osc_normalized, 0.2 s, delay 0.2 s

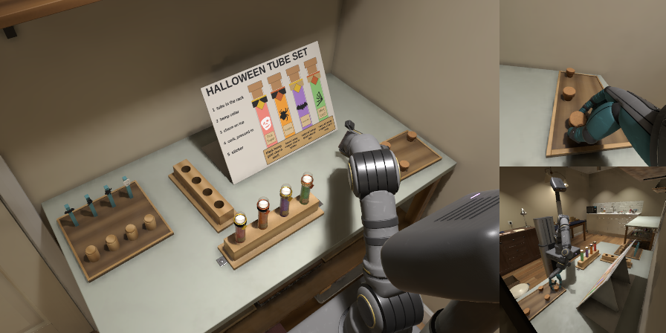R 436 -389 31, 41 -29 -87, -57 -82 0, 17, tips 13 18 105, 13 59 105, 5 36 63. Base. Camera -71 432 960, 55 -39 -74, -58 -82 0

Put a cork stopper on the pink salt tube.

[-0.001, 0.001, 0.061, 0.000, 0.000, 0.000, 1.00, 0.000, 0.020, -0.011, 0.005, -0.017, -0.010, 0.000, 0.000, -0.007, 0.000, 0.000, 0.000]
